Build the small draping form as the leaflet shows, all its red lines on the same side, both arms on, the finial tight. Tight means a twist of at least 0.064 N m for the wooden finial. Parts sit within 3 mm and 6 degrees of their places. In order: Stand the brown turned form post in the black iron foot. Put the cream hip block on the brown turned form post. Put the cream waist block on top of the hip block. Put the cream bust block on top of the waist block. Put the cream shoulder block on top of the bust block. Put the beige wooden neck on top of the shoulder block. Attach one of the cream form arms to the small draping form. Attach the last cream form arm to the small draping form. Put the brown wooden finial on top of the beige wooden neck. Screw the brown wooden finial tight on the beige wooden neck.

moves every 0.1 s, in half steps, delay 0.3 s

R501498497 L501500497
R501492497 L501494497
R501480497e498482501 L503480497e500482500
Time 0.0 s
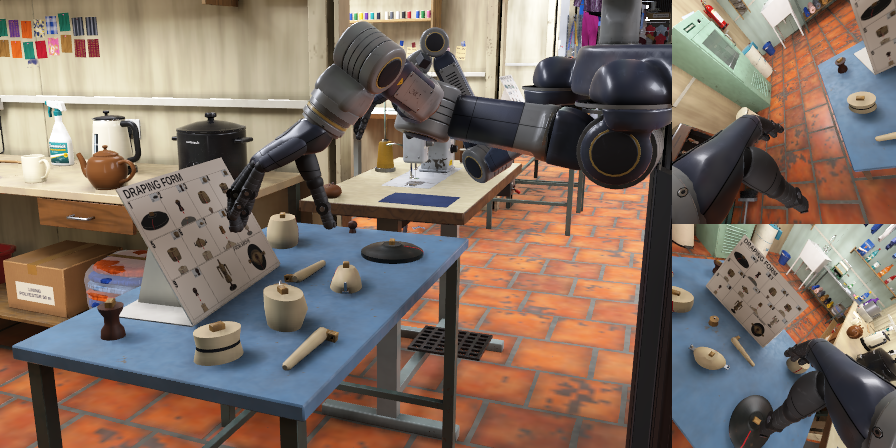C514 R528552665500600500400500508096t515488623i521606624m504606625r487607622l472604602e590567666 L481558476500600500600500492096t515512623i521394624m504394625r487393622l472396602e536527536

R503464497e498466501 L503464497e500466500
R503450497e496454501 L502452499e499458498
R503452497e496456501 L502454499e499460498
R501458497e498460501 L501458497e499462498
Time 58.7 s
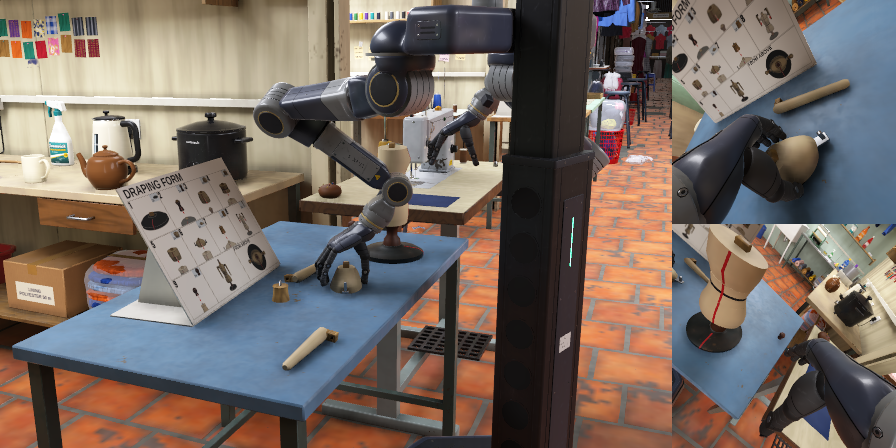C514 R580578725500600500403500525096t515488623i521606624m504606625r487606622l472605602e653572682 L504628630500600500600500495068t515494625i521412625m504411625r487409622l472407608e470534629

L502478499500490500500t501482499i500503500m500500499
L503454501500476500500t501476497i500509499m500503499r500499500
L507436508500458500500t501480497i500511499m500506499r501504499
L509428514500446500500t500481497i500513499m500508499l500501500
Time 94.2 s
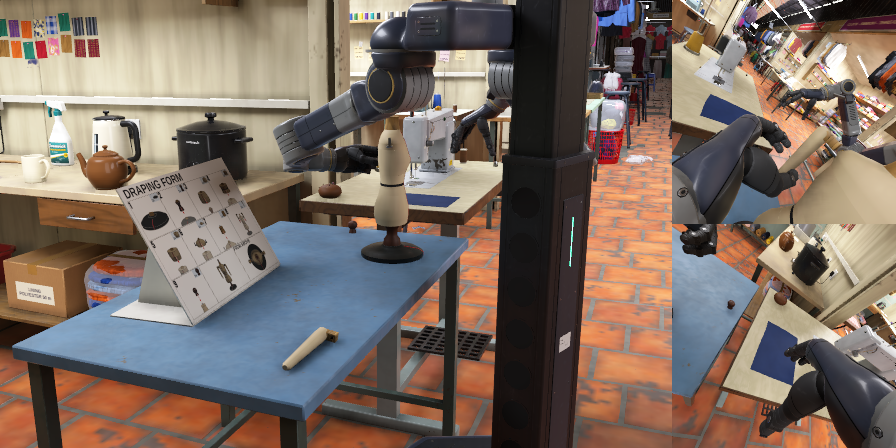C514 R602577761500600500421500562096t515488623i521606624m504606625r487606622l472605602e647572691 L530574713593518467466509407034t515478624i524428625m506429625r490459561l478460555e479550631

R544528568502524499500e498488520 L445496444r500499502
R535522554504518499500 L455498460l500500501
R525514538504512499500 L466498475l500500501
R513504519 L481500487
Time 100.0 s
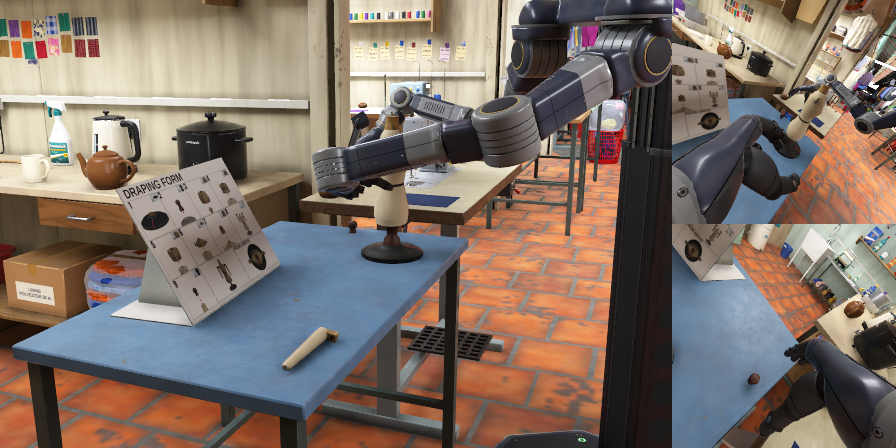C514 R519596750500600500400500497096t515488623i521606624m504606625r487606622l472605602e607560713 L519571600568547556560508420046t515484624i524422625m506422625r490460566l479461559e567533518

R489556497501492502500 L473538437476484523500
R495538497 L473540439476484523500
R497518499 L475540439476484523500
L475540439473486522500
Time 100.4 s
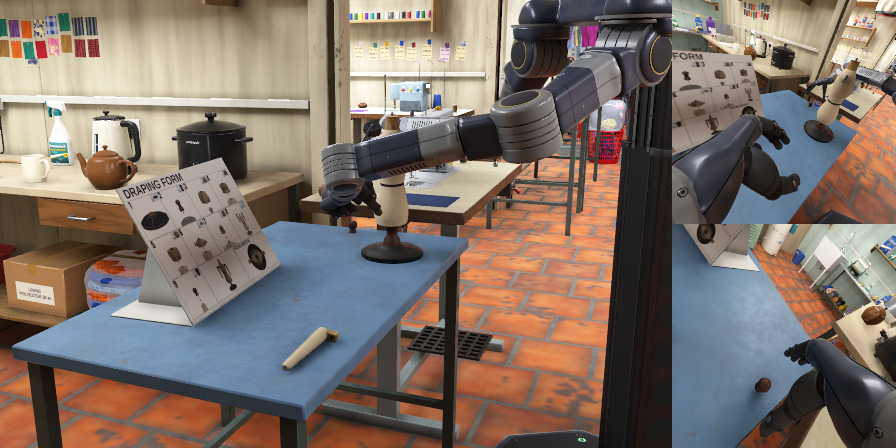C514 R513613749500600500401500489096t515488623i521606624m504606625r487606622l472605602e602560712 L512581586551568553568506427046t515484624i524422625m506422625r490460566l479461559e572531510

R502498499 L473540439473484522500
L472540442473484522500
L472540442473484520500
L473538439472484518500
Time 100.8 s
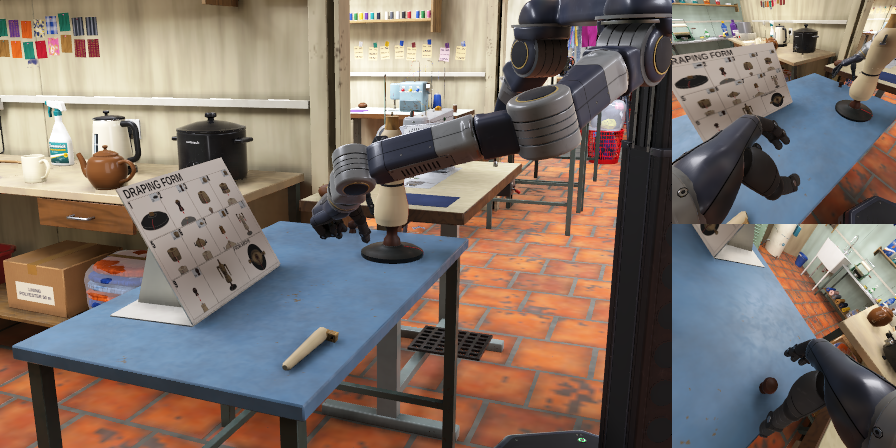C514 R512617749499600500401499488096t515488623i521606624m504606625r487606622l472605602e601560712 L504591572533584543575505434046t515484624i524422625m506422625r490460566l479461559e576529505

L473540437472484516500
L473542437470484517500
L472544442470484517500
L473546444470484517500
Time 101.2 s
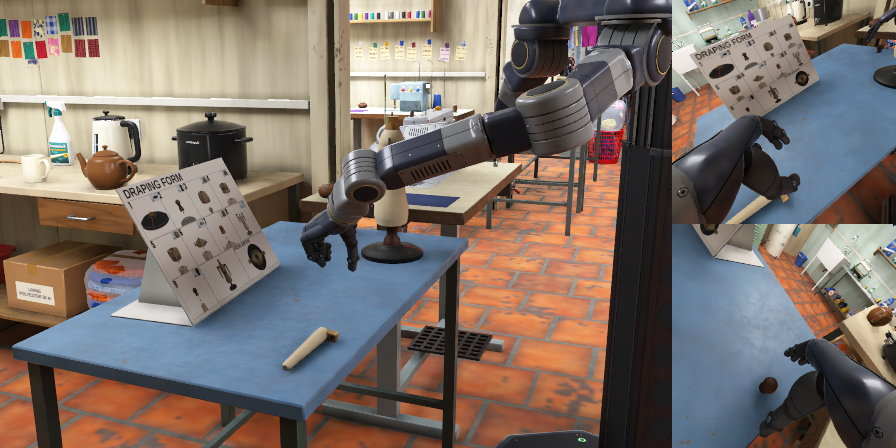C514 R512617749499600500401499488096t515488623i521606624m504606625r487606622l472605602e601560712 L497600559516595527582503443046t515484624i524422625m506422625r490460566l479461559e578526502

L472546448471486514500
L474542454474486511500
L484536465480490509500
L492528477485494507500
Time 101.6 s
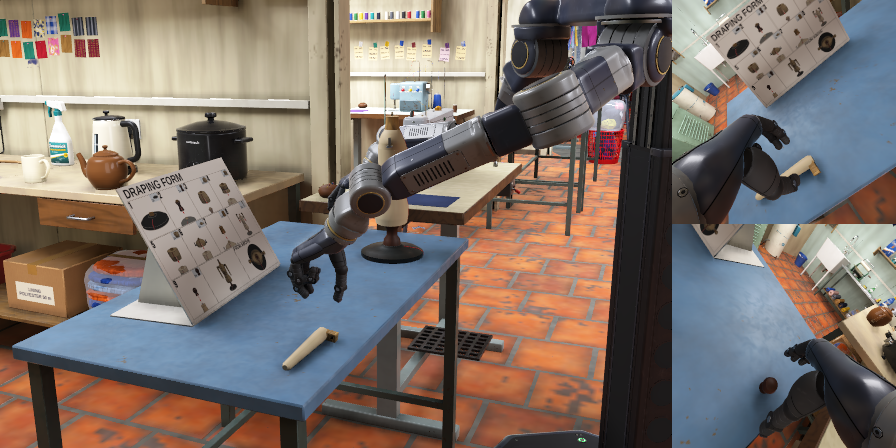C514 R512617749499600500401499488096t515488623i521606624m504606625r487606622l472605602e601560712 L490611545502600506588501452046t515484624i524422625m506422625r490460566l479461559e575524504

L498516488
hold
hold
L504498499498500501500
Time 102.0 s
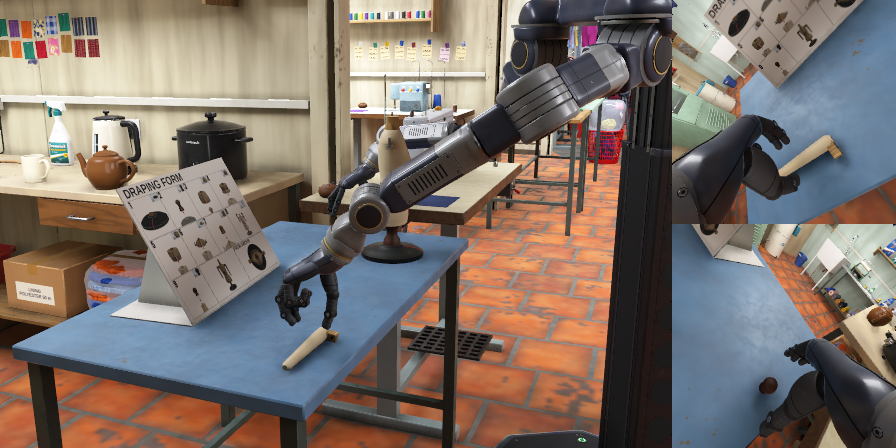C514 R512617749499600500401499488096t515488623i521606624m504606625r487606622l472605602e601560712 L486618538497600493591500458046t515484624i524422625m506422625r490460566l479461559e572523507

hold
hold
hold
hold
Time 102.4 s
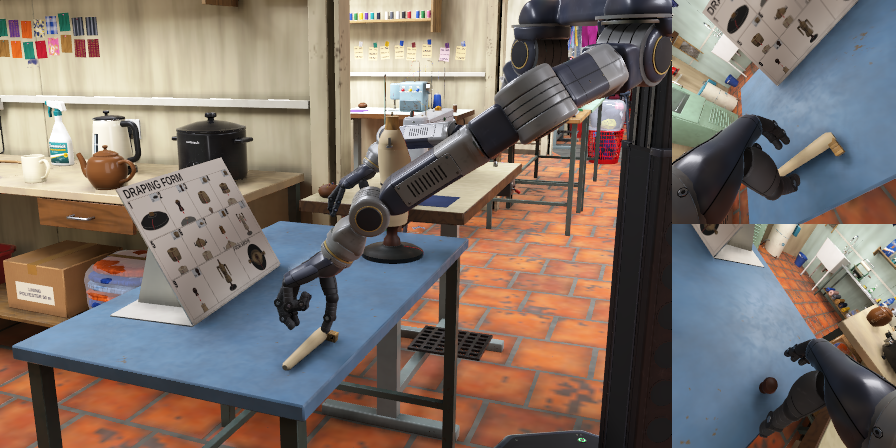C514 R512617749499600500401499488096t515488623i521606624m504606625r487606622l472605602e601560712 L486618537496600492591500458046t515484624i524422625m506422625r490460566l479461559e571523507

L503500501
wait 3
L494514500
L487528500502498499500
L492534501
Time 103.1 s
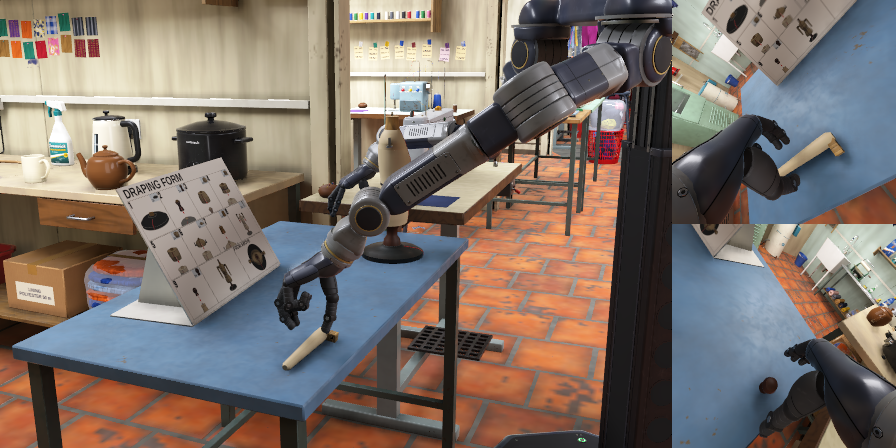C514 R512617749499600500401499488096t515488623i521606624m504606625r487606622l472605602e601560712 L486619538496600492591500458046t515484624i524422625m506422625r490460566l479461559e571523508

L499532498
L502528499
L504524499t500496500i500504500m500504500
L504516499t500488500i500512500m500512500
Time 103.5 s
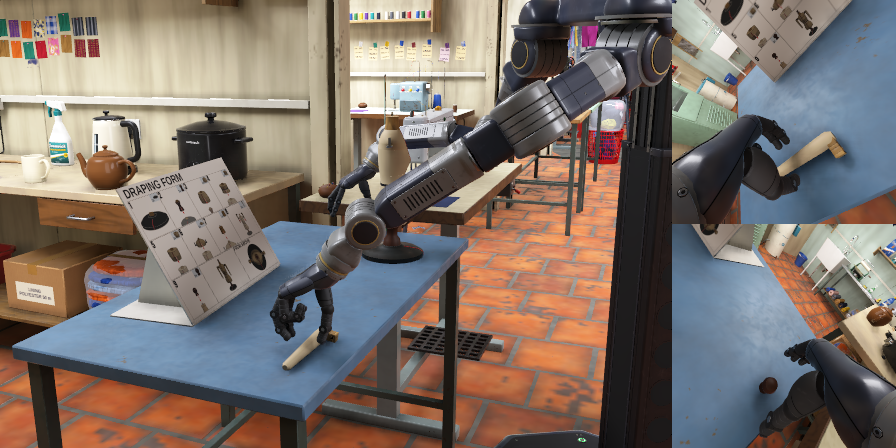C514 R512617749499600500401499488096t515488623i521606624m504606625r487606622l472605602e601560712 L484625538497600493591499459046t515484624i524422625m506422625r490460566l479461559e571531511

L502508499m500512500
Lt500490500i500512500m500512500
Lt500491500i500512500m500511500
L504502499t500491500i500505500m500505500
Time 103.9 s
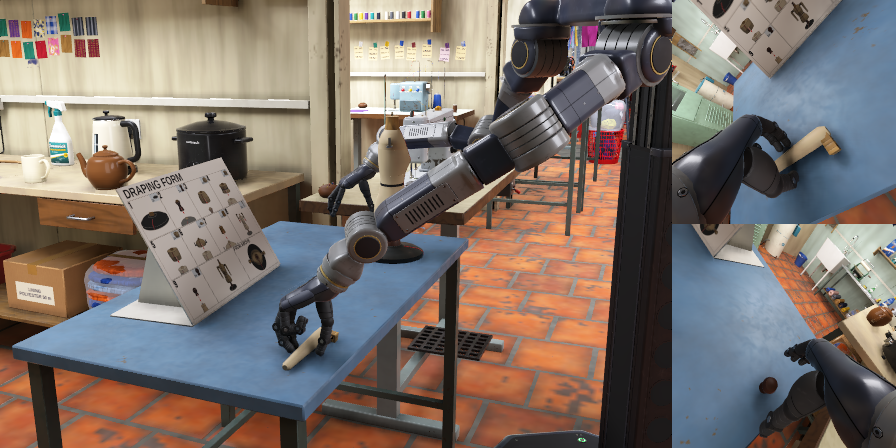C514 R512617749499600500401499488096t515488623i521606624m504606625r487606622l472605602e601560712 L484629538497600493591500459028t515475624i524432625m506432625r490460566l479461559e571535513

Lt500503500i500503500m500500499
Lt500494498i499503499m500504498
L504500501t501487495i498507497m499508496r500500497l500499498
L504486505507498502500t502480493i498510496m499510496l501500497
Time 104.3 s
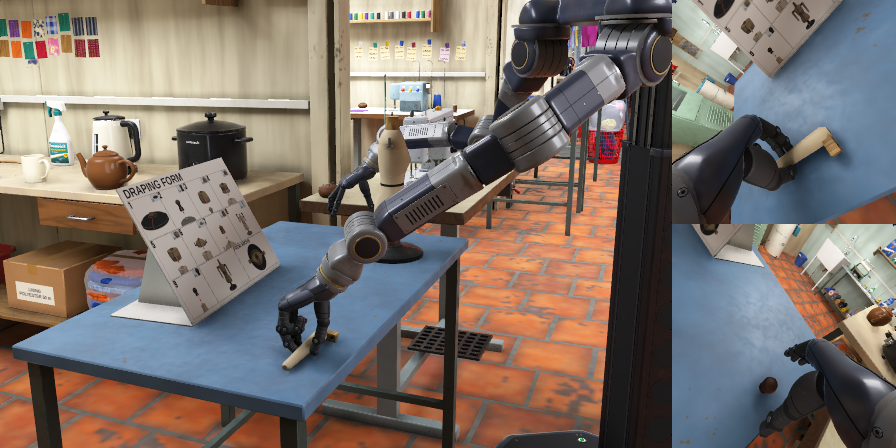C514 R512617750499600500401499488096t515488623i521606624m504606625r487606622l472605602e601560712 L484629538497600493591500459017t515470625i524438626m507438626r490460566l479461559e571535513

L504466513514496504500r500500497l501500497
L506452536528492508500i499510497m500509497r500500497l501500498
L510452560541488509500l500500498
L512456578548486511500r500500497l500500498
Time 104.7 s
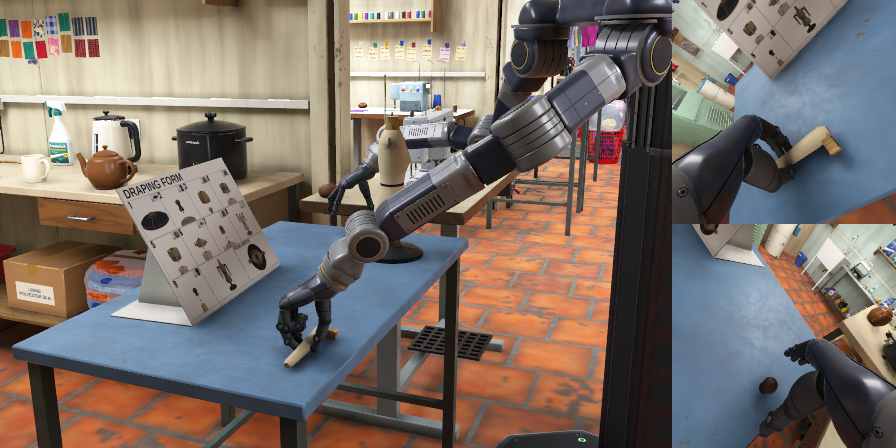C514 R512617749499600500401499488096t515488623i521606624m504606625r487606622l472605602e601560712 L484626540496600498592503460015t515469624i523439625m506440625r490460563l479461557e573533511

L512460587551488513500
L514466590553488512500r500499497l500499498
L517470589553488512500
L524472589551490514500
